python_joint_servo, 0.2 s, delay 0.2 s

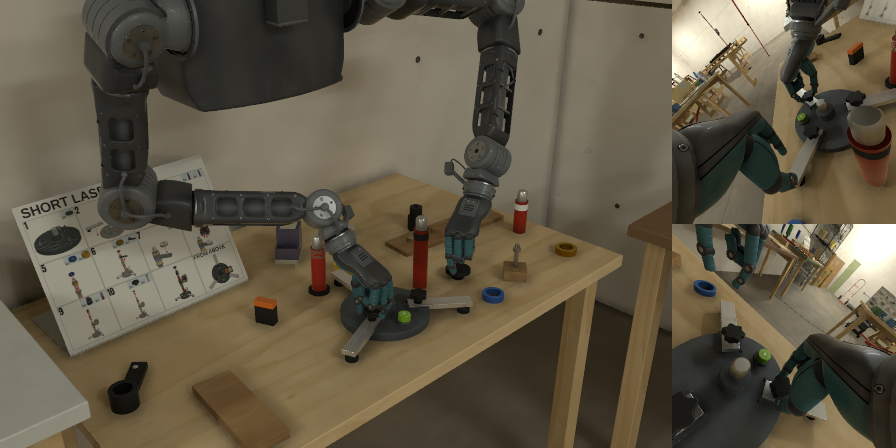R joints -22 4 -60 98 -46 -60 55, 196 103 54, 0 1 -100, 97 25 0, 15, tips 10 26 124, 18 67 126, 7 45 69, -10 42 61. L joints 28 86 -90 119 98 -11 -65, 235 301 104, 0 0 -100, -36 93 0, 18, tips 16 -24 124, 15 -70 126, 7 -43 74, -10 -40 66. Torso joints 449. Base. Camera 1099 -698 805, -71 56 -42, 63 78 -2
right.servo_j([-0.382, 0.066, -1.039, 1.718, -0.811, -1.039, 0.961])
right.gripper.move(0.015)
right.move_thumb(0.010, 0.026, 0.124)
right.move_index(0.018, 0.067, 0.126)
right.move_middle(0.007, 0.045, 0.069)
right.move_ring(-0.010, 0.042, 0.061)
left.servo_j([0.487, 1.495, -1.571, 2.074, 1.719, -0.184, -1.143])
left.gripper.move(0.018)
left.move_thumb(0.016, -0.024, 0.124)
left.move_index(0.015, -0.070, 0.126)
left.move_middle(0.007, -0.043, 0.074)
left.move_ring(-0.010, -0.040, 0.066)
torso.move(0.449)
base.move(0.000, 0.000, 0.000)

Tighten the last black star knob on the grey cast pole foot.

right.servo_j([-0.383, 0.065, -1.039, 1.718, -0.811, -1.041, 0.960])
right.gripper.move(0.021)
right.move_thumb(0.015, 0.021, 0.124)
right.move_index(0.015, 0.071, 0.125)
right.move_middle(0.007, 0.045, 0.068)
right.move_ring(-0.010, 0.042, 0.060)
left.move_middle(0.007, -0.043, 0.073)
left.move_ring(-0.010, -0.041, 0.065)
